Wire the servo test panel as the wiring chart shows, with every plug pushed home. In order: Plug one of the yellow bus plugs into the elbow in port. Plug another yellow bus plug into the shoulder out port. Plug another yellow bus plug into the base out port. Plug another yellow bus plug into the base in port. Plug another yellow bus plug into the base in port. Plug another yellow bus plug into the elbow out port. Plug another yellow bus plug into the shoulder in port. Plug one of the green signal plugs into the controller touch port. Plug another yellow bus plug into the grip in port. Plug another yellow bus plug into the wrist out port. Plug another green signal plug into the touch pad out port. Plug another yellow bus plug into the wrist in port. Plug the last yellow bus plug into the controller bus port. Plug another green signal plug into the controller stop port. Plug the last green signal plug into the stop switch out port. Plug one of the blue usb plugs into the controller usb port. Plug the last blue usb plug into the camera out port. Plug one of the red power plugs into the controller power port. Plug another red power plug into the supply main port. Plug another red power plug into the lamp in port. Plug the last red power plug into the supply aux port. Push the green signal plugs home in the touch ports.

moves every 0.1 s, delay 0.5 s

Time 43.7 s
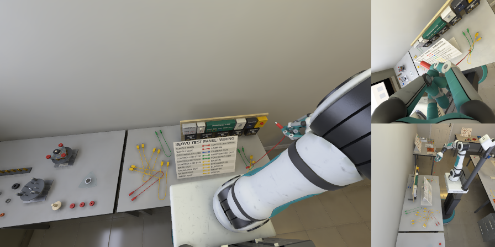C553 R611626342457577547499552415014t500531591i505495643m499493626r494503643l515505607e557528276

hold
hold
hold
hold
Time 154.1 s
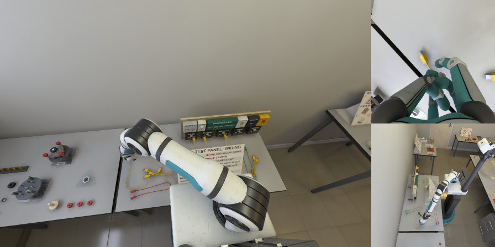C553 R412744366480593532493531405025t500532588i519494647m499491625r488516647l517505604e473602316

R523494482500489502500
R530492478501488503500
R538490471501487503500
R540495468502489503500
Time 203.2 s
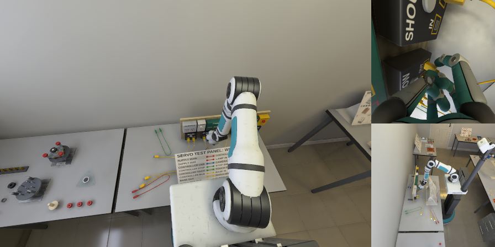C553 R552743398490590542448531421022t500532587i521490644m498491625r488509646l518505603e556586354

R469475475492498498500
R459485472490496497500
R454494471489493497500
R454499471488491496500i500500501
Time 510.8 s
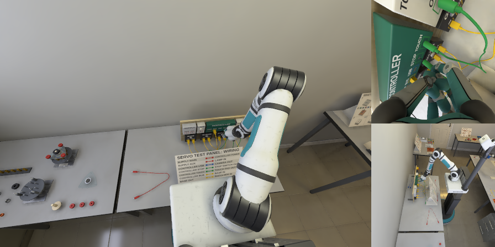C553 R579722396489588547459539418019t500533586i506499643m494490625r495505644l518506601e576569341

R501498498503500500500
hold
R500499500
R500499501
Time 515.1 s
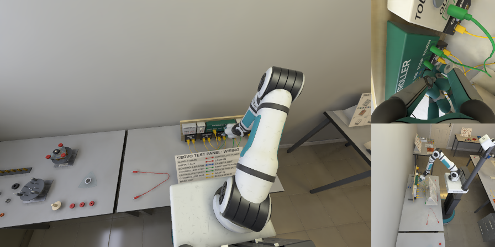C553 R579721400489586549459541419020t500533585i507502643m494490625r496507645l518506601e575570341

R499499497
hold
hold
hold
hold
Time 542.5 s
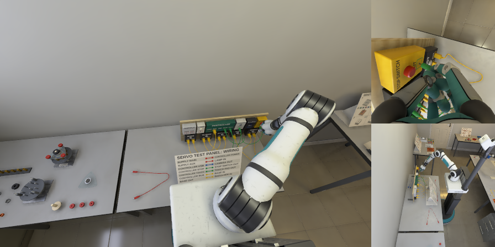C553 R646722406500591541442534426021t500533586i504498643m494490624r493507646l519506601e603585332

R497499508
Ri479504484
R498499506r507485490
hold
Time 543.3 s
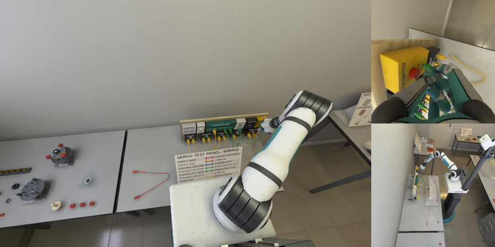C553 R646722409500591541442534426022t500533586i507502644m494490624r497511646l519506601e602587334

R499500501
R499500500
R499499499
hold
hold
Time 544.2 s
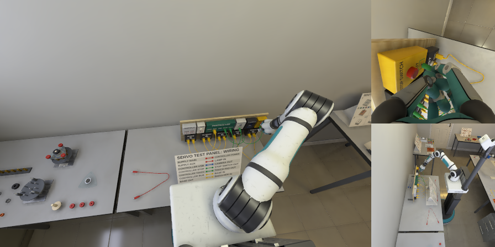C553 R646722407500591541442534425021t500533586i505499643m494490624r494508646l519506601e602586333

Rr494508500
Ri510497501r494508500
Ri511496502r494508500
Ri509497503r497504501
Ri505498503r499501501
Rr501499501
hold
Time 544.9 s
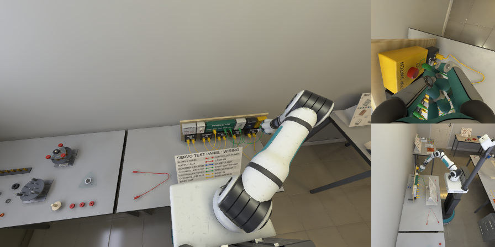C553 R646722407500591541442534426024t500533585i509497642m494490625r491512645l519506601e602586333

hold
hold
R499501497502498500500
R499502496504496500500
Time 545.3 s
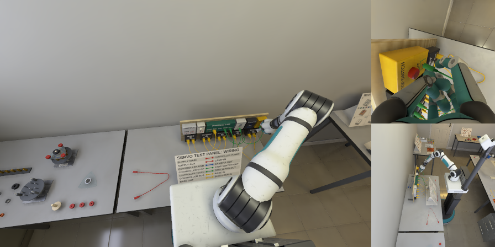C553 R646722407500591541442534426029t500533586i520494645m494490624r486518646l518506601e602586333

R500503495505495501500
R500503496506494501500
R500502497505495500500
R499501498503497500500
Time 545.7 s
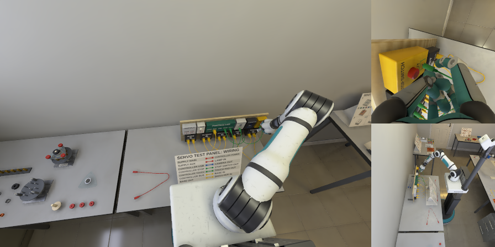C553 R646722407500591542443534426028t500533585i520494646m494490625r488517646l519506601e602586333

hold
hold
R499499498501500500500
hold
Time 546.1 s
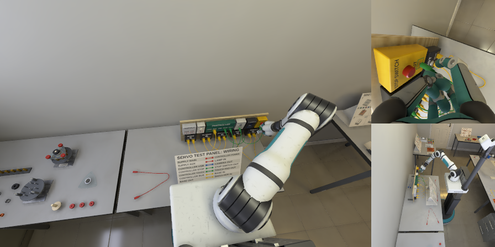C553 R646724406496587548448539424028t500533586i520494646m494490624r488517646l519506601e605588331

hold
hold
Ri488504498r507490498
Ri485505494r509487494
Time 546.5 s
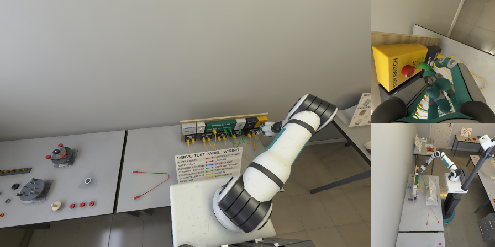C553 R646724406495587550450541424028t500533585i520494646m494490625r488517646l519506601e606588331

Ri484505493r510487493
Ri483505490r510487491
Ri484505490r510487491
Ri484506489r511488490
hold
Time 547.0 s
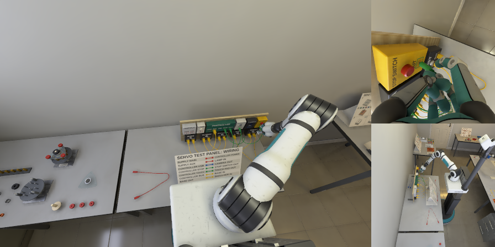C553 R646724406495586550450541424027t500533586i518494646m494490624r489515646l519506601e606588330

hold
hold
R499497502
R499496505
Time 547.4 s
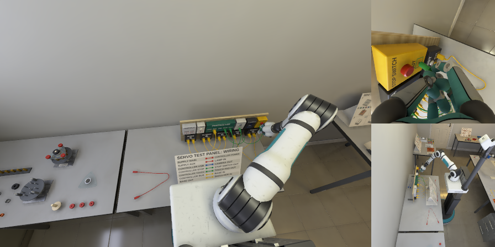C553 R646724406495586550450541424020t500533585i507497643m494490625r494506643l519506601e606589330

R498496506
R498496507
R498496508
R498497509
R499497508
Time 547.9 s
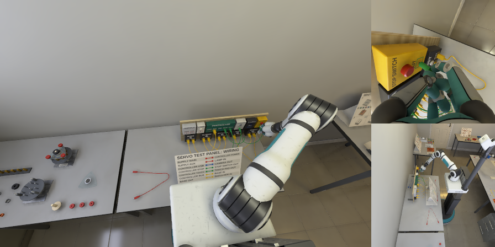C553 R646724406495586550450541424020t500533586i508497643m494490624r495506643l519506601e606589331

R498496508
R498496509r506485490
R498495509i483500490
Ri483500489
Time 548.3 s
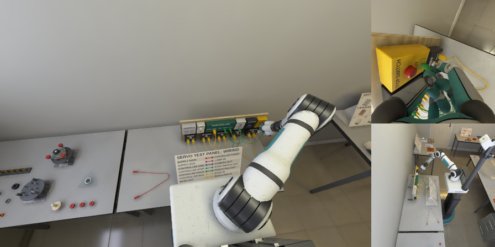C553 R645724408495586550449541424020t500533585i509500643m494490625r498508643l519506601e605589332

R498496508
hold
hold
hold
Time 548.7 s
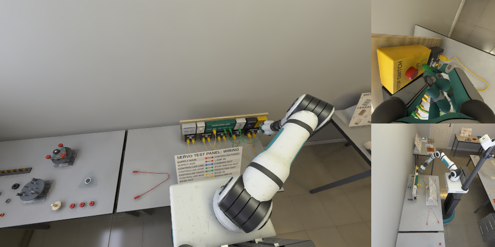C553 R645724409495587550449541424021t500533586i509503643m494490624r500510643l519506601e605589332

hold
R498497507
R498498507
R498498508
hold
R497497509
hold
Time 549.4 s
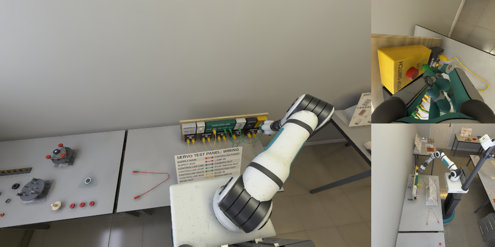C553 R645724409495587550449540424022t500533585i510504642m494490625r500511643l519506601e605589333

hold
R498497508
hold
hold
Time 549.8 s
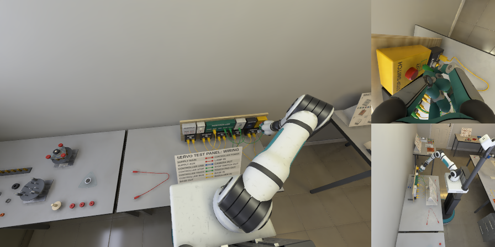C553 R645724409495587550449541424022t500533586i509504642m494490624r500511643l519506601e605590333

R498498508
R498498507
R498498508
R498498508
R498498508
R498498509m491491481
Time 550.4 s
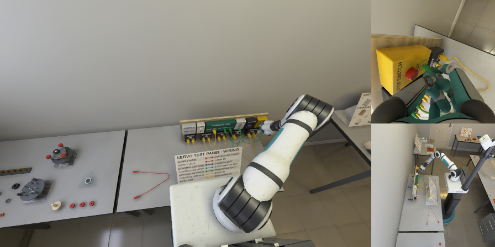C553 R645724409495587550449541424022t500533585i509504642m493490624r501511643l519506601e605590333

hold
Rm490491481
hold
hold
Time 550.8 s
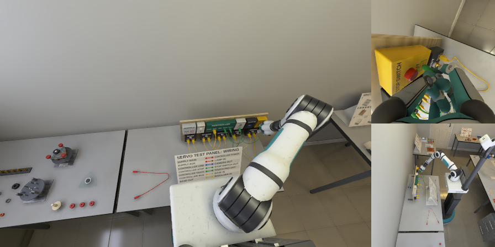C553 R645725409495587550449541424021t500532585i509504642m494490624r501510643l519506601e605590333

hold
R498496502
R499494498
R499494496
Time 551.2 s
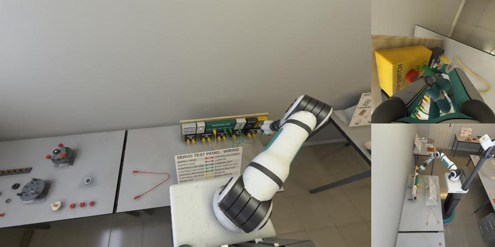C553 R645725410495587550449541424021t500533585i508504642m493490624r500510643l519506601e605591333

R499494496
R499494497i485503489r507487490
hold
Ri485504489
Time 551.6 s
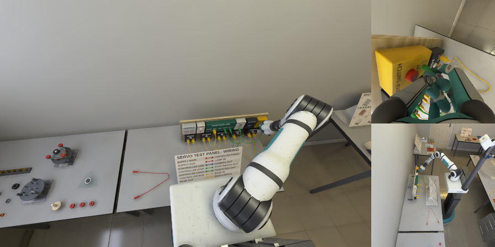C553 R645725409495587550450541424020t500533585i508502642m493490624r500509643l518506601e605591332

hold
hold
Ri510497501r494508501
hold
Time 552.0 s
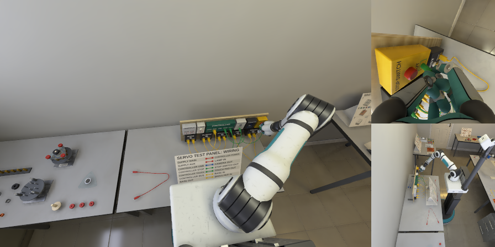C553 R645724408495586550450541424019t500533585i507500642m493490624r499507642l519506601e605589331

Rr494508500
Ri509496500r493508500
Ri509496502r494506501
Ri505496503r496503503
Ri501498504r498499503
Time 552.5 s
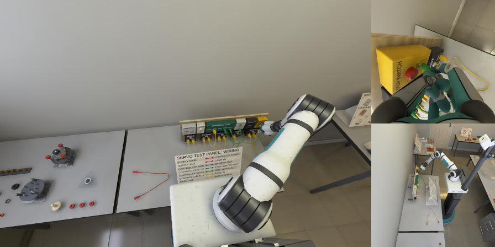C553 R645724408495586550450541424021t500533585i510500642m493490624r497510643l518506601e605589331

hold
Ri498500501
hold
hold
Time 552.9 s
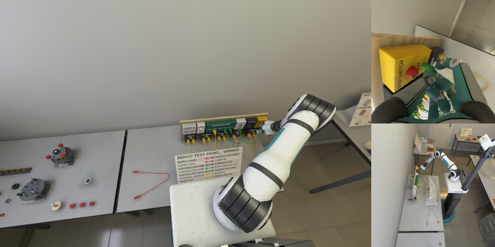C553 R646723408495586550450541424029t500533585i521496643m493490625r489518644l518506601e605589331

Ri499500500
R500494497
R500485495
R500474491
R501464486501499500500
R502462478
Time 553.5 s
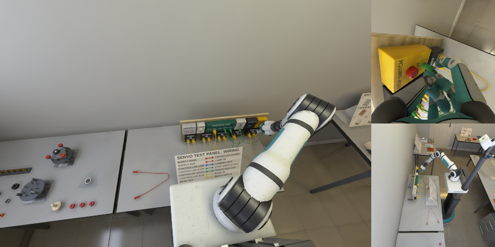C553 R646723408495586550450541424028t500533585i520494646m493490625r488517646l518506601e605589331

R502465469
R502472467499500500500
R503480471
R501488480
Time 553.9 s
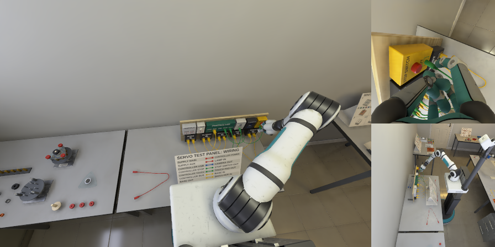C553 R646718406495586550450541424028t500533585i519494646m493490625r488517646l518506601e604583329

R500495490499500501500
hold
hold
hold
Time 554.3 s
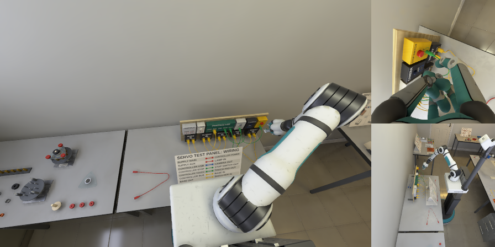C553 R647703395495586551450542424028t500533586i519494646m493490625r488517646l518506601e603569321

hold
B503503500
B510513500
B519526500
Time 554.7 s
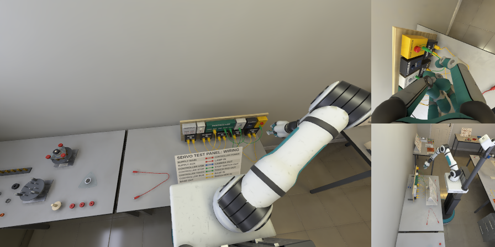C553 R648700390494586550450541424028t500533585i519494646m493490625r488517646l518506601e603566318

R494498502500500499500 B526535500
B529539500
R499500501 B528537500
B522529500
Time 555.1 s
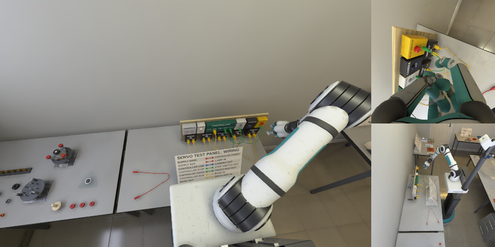C553 R647700390494586550450541424028t500533586i519494646m493490624r488517646l518506601e602566318

B512516500
hold
hold
hold
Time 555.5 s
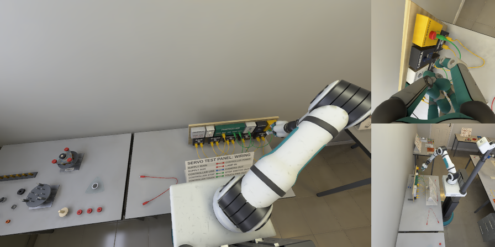C553 R647700390495587550450541424028t500533585i519494646m493490625r488517646l518506601e605565316

hold
hold
hold
hold
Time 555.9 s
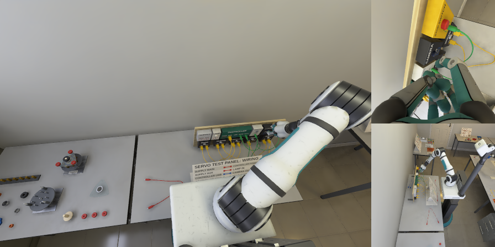C553 R649700389495586550450541424028t500533586i519494646m493490625r488517646l518506601e604566317

hold
R496498500500507501500
R492496503500515502500
R488495505500523503500
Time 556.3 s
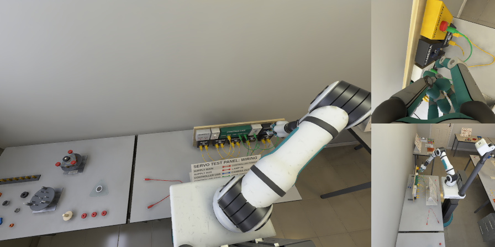C553 R648700390495587550450541424028t500532585i519494646m493490625r488517646l518506601e603566318

R487495505499530504500
R487495505499535504500
R487494506500537504500
R486495506501538504500
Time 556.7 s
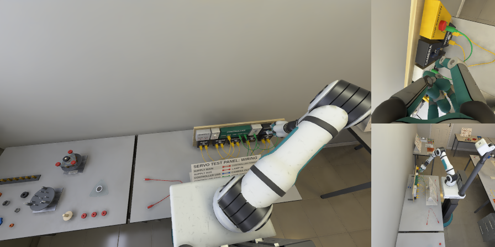C553 R647700390497587550444540428028t500533586i519494646m493490625r488517646l519506601e602565318

R485494507501538503500
R484495508501537502500
R484495508502536502500
R485495508503536503500
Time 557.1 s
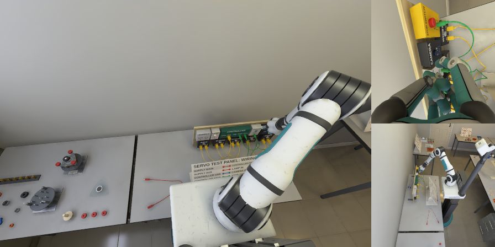C553 R642698393515587547415535461028t500532585i519494646m493490625r488517646l518506601e595560321

R485494508504536503500
R485494508506536504500
R485494508507536504500
R485494508508536505500
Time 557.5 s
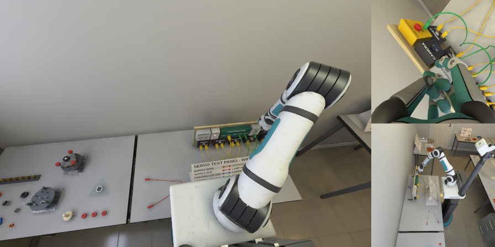C553 R637696396534588534406531515028t500533585i519494646m493490625r488517646l518506601e585558326

R485494507508536505500
R486495507509536506500
R486495507510536506500
R487494507510535507500
